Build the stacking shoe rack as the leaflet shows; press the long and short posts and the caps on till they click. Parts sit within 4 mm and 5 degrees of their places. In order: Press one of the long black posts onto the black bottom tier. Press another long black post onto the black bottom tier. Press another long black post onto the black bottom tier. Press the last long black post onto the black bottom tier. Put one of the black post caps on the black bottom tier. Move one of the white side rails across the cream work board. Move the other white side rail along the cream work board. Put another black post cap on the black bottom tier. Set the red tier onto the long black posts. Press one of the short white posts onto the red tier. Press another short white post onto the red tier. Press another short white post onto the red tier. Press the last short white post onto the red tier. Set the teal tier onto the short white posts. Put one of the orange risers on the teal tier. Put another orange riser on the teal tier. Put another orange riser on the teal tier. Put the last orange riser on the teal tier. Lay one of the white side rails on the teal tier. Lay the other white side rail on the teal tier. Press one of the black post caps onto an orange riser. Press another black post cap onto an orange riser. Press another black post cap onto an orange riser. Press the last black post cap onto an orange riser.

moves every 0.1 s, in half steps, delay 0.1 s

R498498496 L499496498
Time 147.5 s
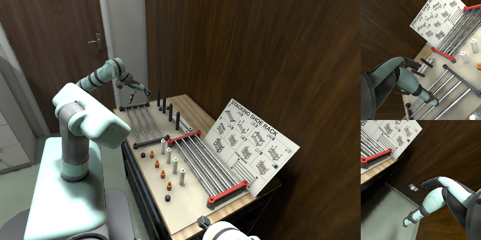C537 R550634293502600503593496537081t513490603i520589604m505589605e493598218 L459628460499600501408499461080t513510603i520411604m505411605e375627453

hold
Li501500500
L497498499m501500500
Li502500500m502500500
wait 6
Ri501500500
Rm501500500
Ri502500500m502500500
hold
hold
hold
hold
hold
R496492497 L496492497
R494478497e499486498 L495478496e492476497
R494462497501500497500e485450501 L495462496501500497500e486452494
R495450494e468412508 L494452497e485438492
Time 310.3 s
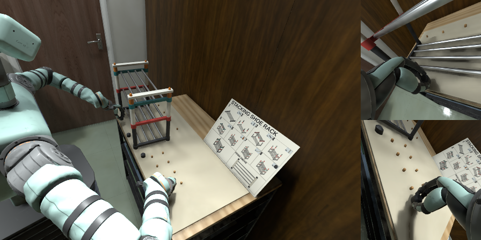C537 R500678368500600504551496586015t512526603i520554605m505552605e492603281 L418675492525597492473499404016t513475604i520446605m505447605e328609481

R494426575502494499500t502520493 L477390499499500498500e473418500
R493426578502494499500m499490496 L480386506
R493426578500494500500 L487388514500500500500
R494426580500494500500 L492390520
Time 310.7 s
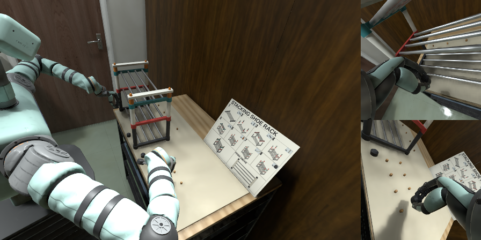C537 R499662385500600505547496588015t512525604i521553605m506552605e498602293 L414652493526596493473500404016t512475604i520446605m505447605e322592480

R494426580502494499500 L502392526
R496424579502494499500 L510394528
R497426576502494499500t504521493 L517398536
R497426572502494499500 L521398545
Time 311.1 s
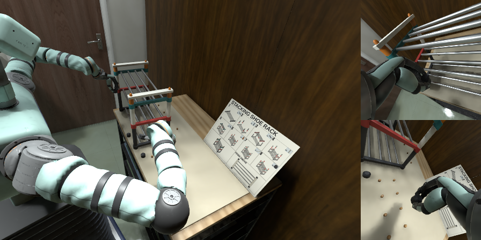C537 R498646402500600505543496590015t511525604i521553605m505551605e502599309 L415629499526596493473500404016t512475604i520446605m505447605e322583479

R497424572503494501500 L530404552
R499420571503494501500 L539410557
R499422571502494499500 L544418563
R497424572 L547426568
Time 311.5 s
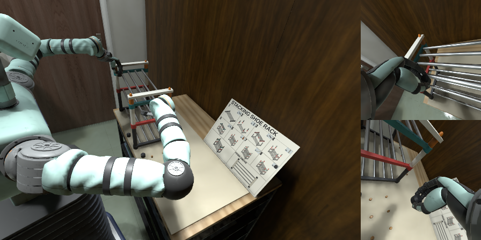C537 R498630419500600505539495592014t512525604i521553605m505551605e504593325 L422609511525596492473499404016t512475604i520446605m505447605e332581482

R495426573502494499500 L553442572
R492426572502494499500 L559458575
R493428573502494499500 L565470577
R494428575502494499500 L565480577505498497500
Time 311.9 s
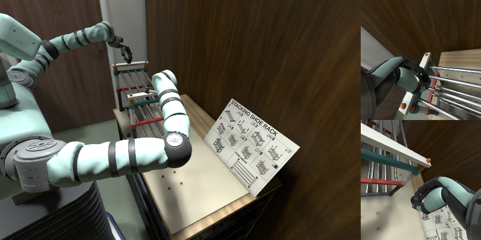C537 R496614435499600505535495594014t512525604i521553605m505551605e501585342 L434598528525596491473498404016t512475604i520446605m505447605e352582485

R494434575502494499500 L562492571
R492440572502494499500 L558500564
R492452563504496498500 L546506548
R495464550504496498500 L531508533
